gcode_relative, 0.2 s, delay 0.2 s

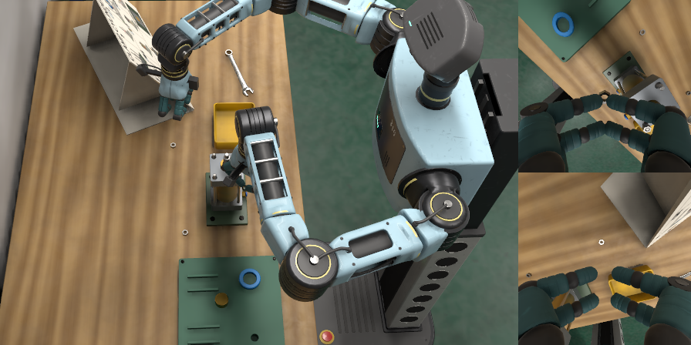R 568 -193 156, 0 0 -100, -30 -95 0, 14, tips 19 -15 109, 19 15 109, -19 15 109, -19 -15 109. L 409 40 180, 1 -1 -100, 77 -64 1, 3, tips 19 9 109, 19 -10 109, -19 -6 108, -19 6 108. Base. Camera 497 816 1447, -7 -54 -84, -100 6 5

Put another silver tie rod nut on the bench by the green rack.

T1 G91 G1 X0.0 Y0.0 Z0.0 A0.0 B0.0 C0.0 S14.8
T2 G91 G1 X-0.2 Y8.8 Z-44.6 A0.2 B-0.1 C7.7 S0.0
